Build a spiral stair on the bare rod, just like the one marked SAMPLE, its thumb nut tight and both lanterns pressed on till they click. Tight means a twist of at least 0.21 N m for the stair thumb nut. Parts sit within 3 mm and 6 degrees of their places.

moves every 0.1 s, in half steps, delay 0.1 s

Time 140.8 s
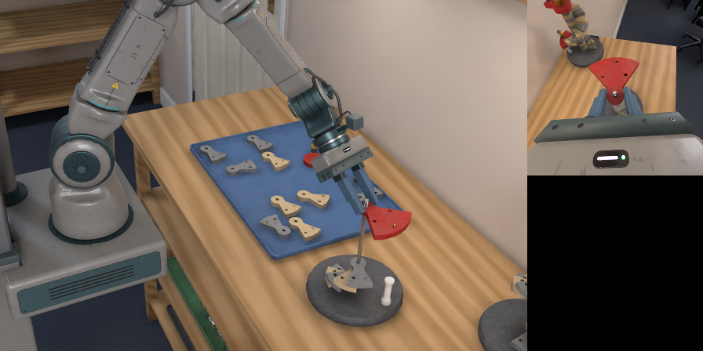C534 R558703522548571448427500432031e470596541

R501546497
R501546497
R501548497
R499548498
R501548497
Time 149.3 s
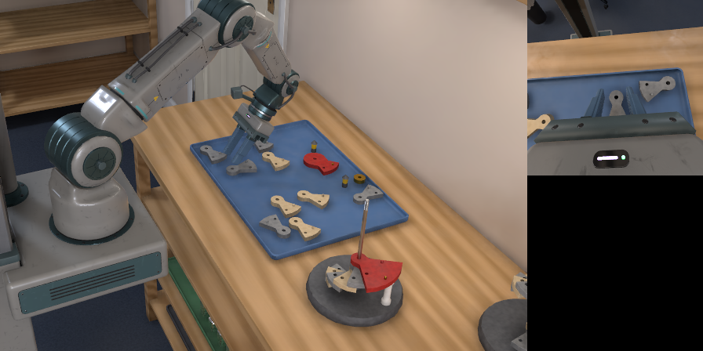C534 R488743628449582474455501589040e487635589

hold
R500516500
R500530500
R501536502
R503532501
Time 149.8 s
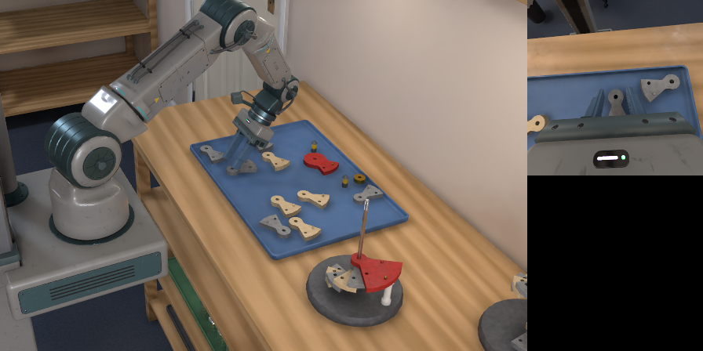C534 R488748628449582474455501589040e487637590

R502524499
R500516500
hold
hold
R502500499500500500481
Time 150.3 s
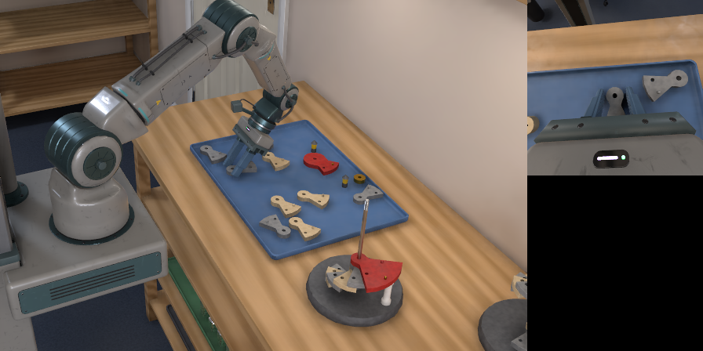C534 R488753628449582474455501589040e489641591

hold
hold
hold
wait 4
R499482498
R500464496
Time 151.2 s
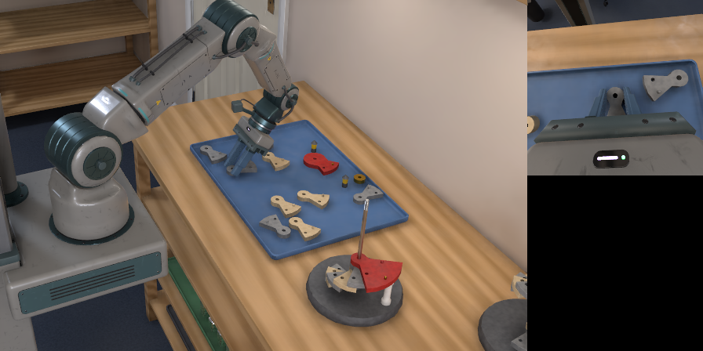C534 R488752628449582474455501589030e489641591

R508444486502502499500
R516434472500504500500
R527428455501506502500
R533430442501508502500
R538430437498508501500
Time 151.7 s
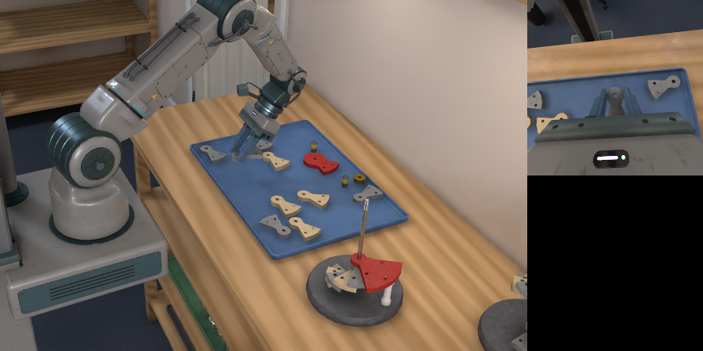C534 R493736621448582477458500591030e487630584

R539430436498508501500
R539430436498508501500
R542430437500510500500
R544428436500510500500
R545428433498508501500
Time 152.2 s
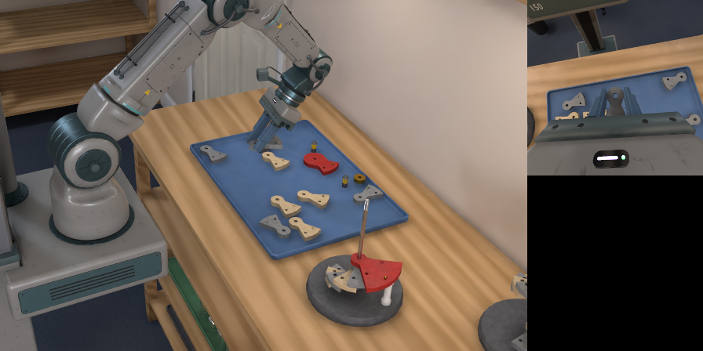C534 R503717604446582481467500594030e485616569

R545430433498508501500
R546434432500510500500
R545438430500510500500
R543442427500510500500
R544446424498510501500
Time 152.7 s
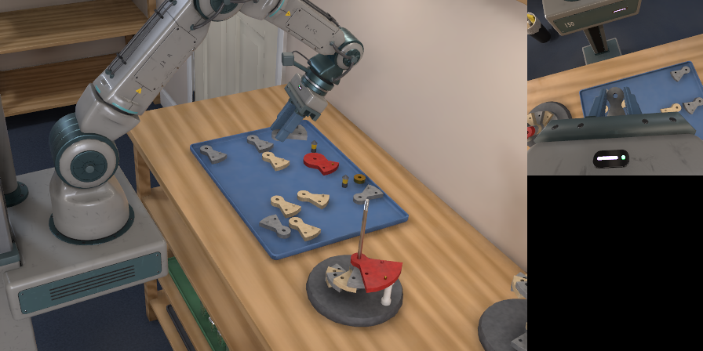C534 R515700585445582486475500597030e483608557

R548452422498510501500
R553460419500510500500
R556468417500512500500
R555478415500512500500
R553488416500512500500e528518461
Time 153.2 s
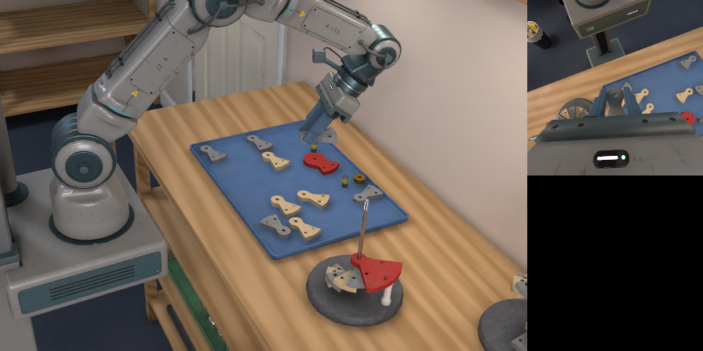C534 R529688564443582492485500599030e484607547

R552496413498512501500
R554500409500512500500
R555504411500512500500
R556504413500512500500
R556504413499512498500
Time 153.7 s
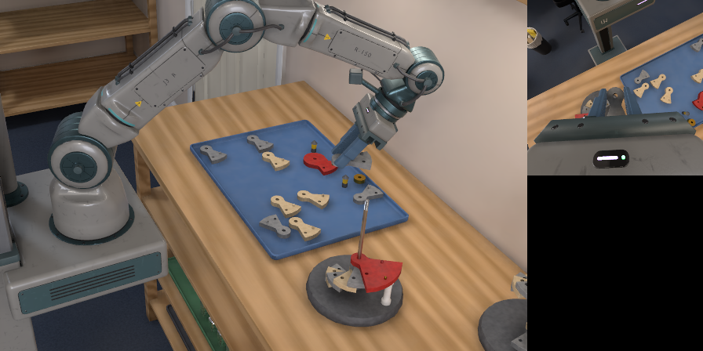C534 R544688540442582498497500600030e493614537

R555508415499510498500
R542520432500508500500
R528532456498506501500
R511528480
R500516496
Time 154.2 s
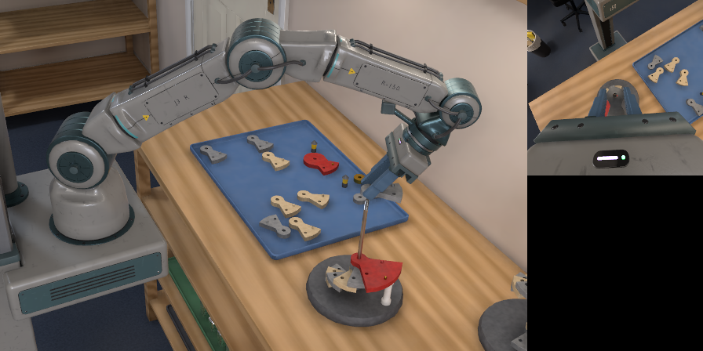C534 R555693523442582502505500600030e503626528

R497508499
R498506501
hold
hold
hold
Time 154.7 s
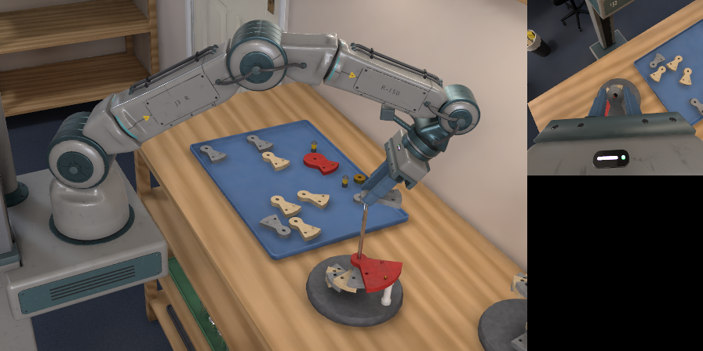C534 R554694523443582502505501600030e503627528

R498502501
R497502502
R497504502
R498508501
R498512501
R499518503
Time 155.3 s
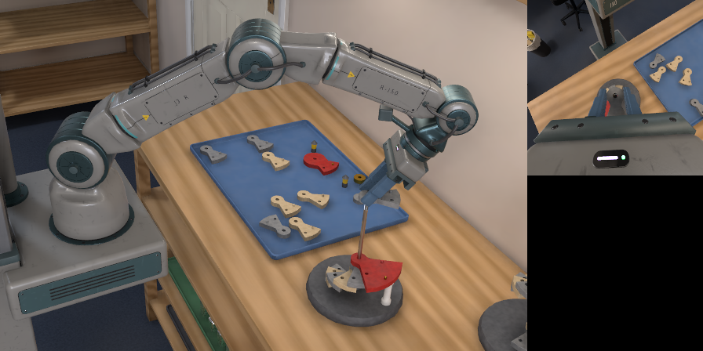C534 R554695523443582502504501600030e503626528

R498520501
R498526501
R498534501
R500540500
R500552500
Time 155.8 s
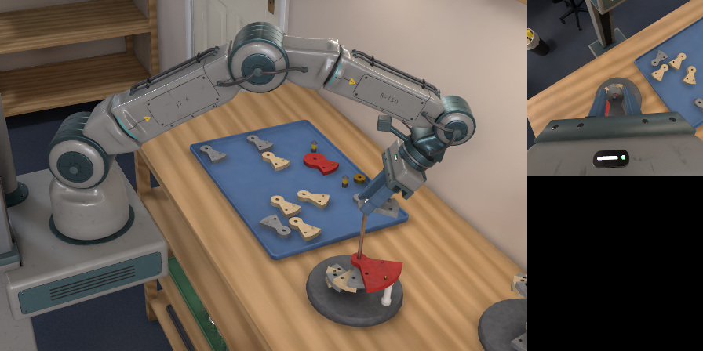C534 R554700523443582502504501600030e504628528

R500572500
R500568500
R498548501
R500548500
R501554502
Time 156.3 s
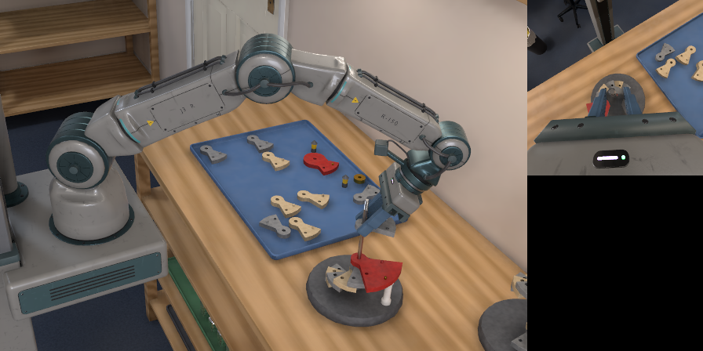C534 R554714523443582502505501600030e507633528

R501552502
R501546502
R500534500
R500522500
R500510500
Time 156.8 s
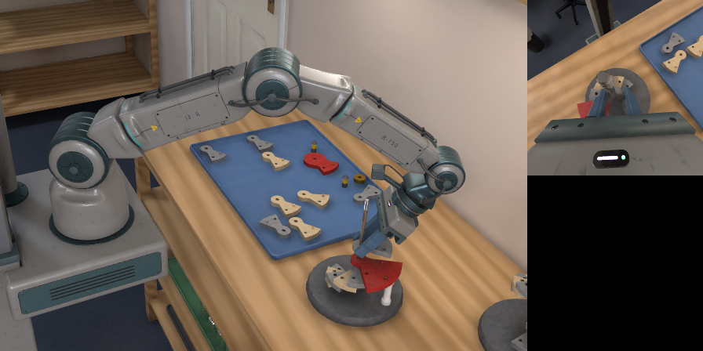C534 R554727523442582502504501600030e510639528

R500506500
R500504500
hold
hold
R500502500
R500504500
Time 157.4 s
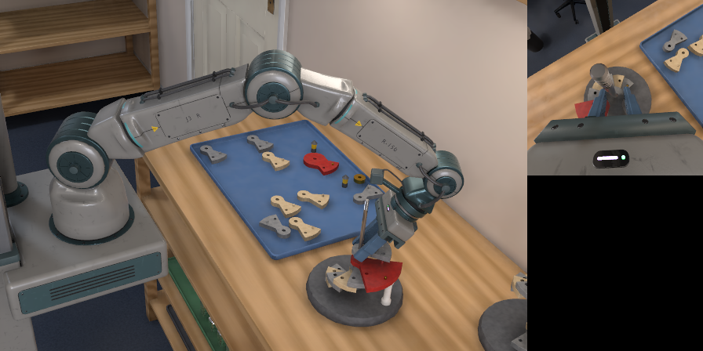C534 R554729523443582502504501600030e510640528

R500506500
R498508501
R498508501
R500506500
hold
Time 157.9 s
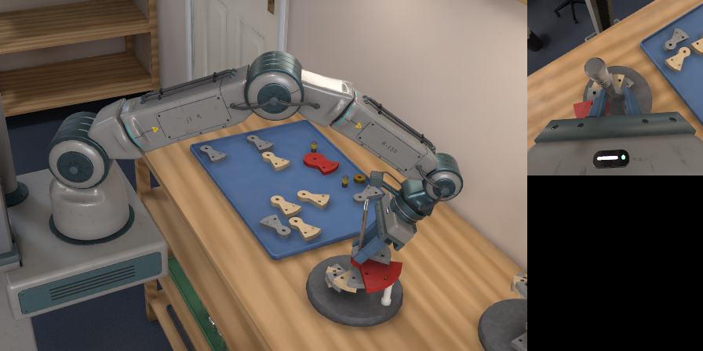C534 R554730523443582502504501600030e511641528

R500502500
hold
R500502500
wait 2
R498502501500500500514
R498502501500500500512
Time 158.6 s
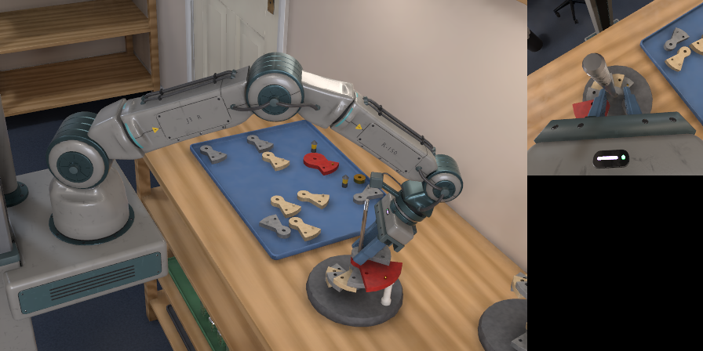C534 R554731523443582502505500600030e511641527

hold
R500502500
hold
hold
R500498500
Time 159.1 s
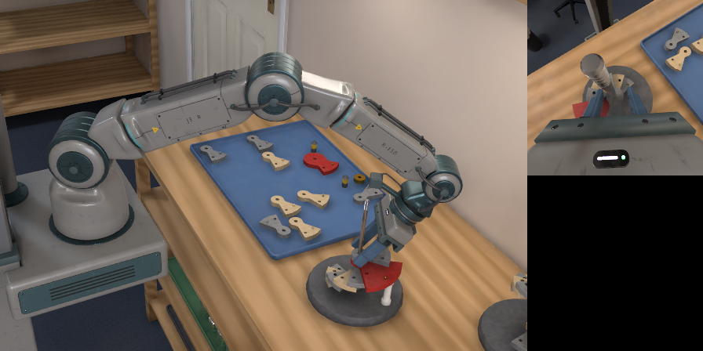C534 R554731523442582502505501600042e511641527

R500490500
R500486500
R499486498
R500490500
R500492500
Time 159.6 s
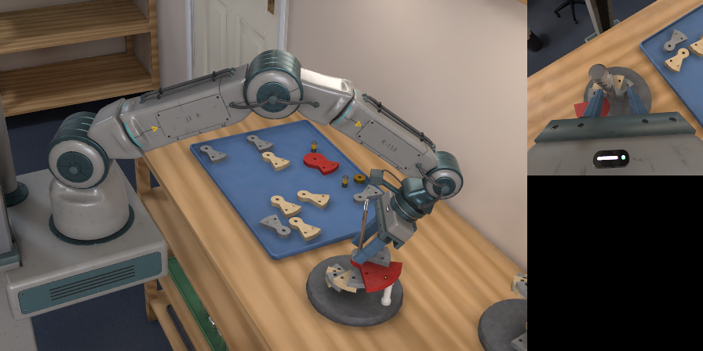C534 R554729523443582502505500600042e510640527

hold
hold
hold
hold
R502474499
R506446499
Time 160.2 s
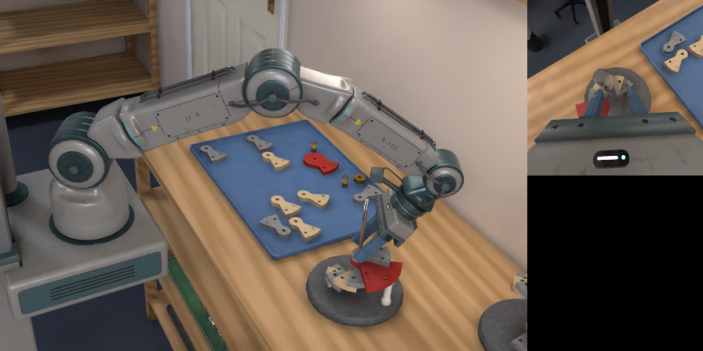C534 R554727523442582502505500600042e510639527

R512422500
R514410501
R516402500
R513402502
R506410515500502500500
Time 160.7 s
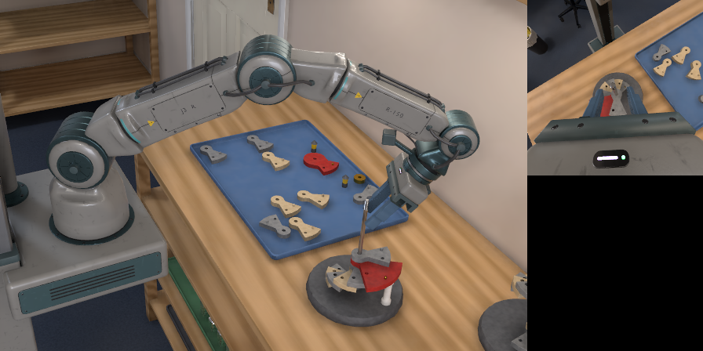C534 R557705523443582502505500600042e507633528

R498424536500506500503
R484456565500508500500
R473490585501512502496
R468506597501512502500
R468508597500512500500
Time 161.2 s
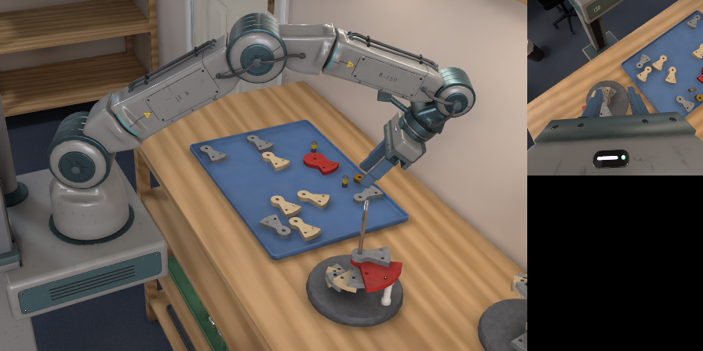C534 R554692538443582506512500599040e503626533

R465514596500514500500
R466522593500514500500e482478524
R468532590500512500500
R471540586502512499500
R473548585502512499500
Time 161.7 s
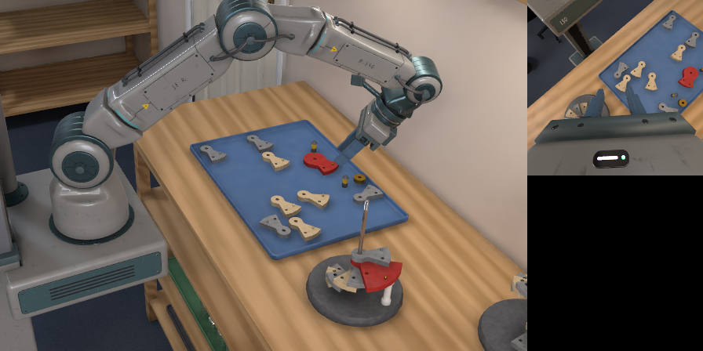C534 R545698563444582513523501597040e497619541

R475554581500510500500
R477560576500510500500
R478566570502510499500
R476568567502510499500
R478570566500510500500
